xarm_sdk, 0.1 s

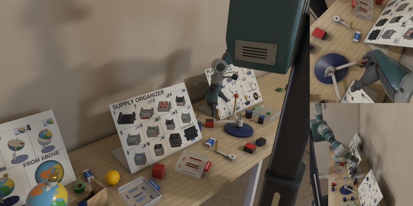R 282 -353 125, -19 -45 -87, 25 84 -49, 69, tips 15 -12 123, 16 101 125, 6 44 74, -10 41 66, -21 39 60. Base. Camera -135 749 709, 54 -72 -44, -80 -60 -2
arm.set_servo_cartesian([281.7, -353.0, 124.9, -150.9, -2.9, 161.8])
arm.set_gripper_position(614)
arm.move_thumb(15.4, -11.9, 123.1)
arm.move_index(15.7, 101.2, 125.2)
arm.move_middle(6.1, 43.8, 74.3)
arm.move_ring(-9.8, 40.7, 65.6)
arm.move_little(-21.4, 39.3, 60.0)
base.move(0.0, 0.0, 0.0)

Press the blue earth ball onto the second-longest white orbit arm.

arm.set_servo_cartesian([289.6, -350.3, 153.0, -153.6, -1.2, 162.4])
arm.set_gripper_position(615)
arm.move_thumb(15.6, -11.9, 122.7)
arm.move_index(15.6, 105.4, 123.3)
arm.move_middle(5.8, 43.5, 74.9)
arm.move_ring(-9.8, 40.7, 65.7)
arm.move_little(-21.1, 39.3, 60.0)
base.move(0.1, 0.1, 0.0)
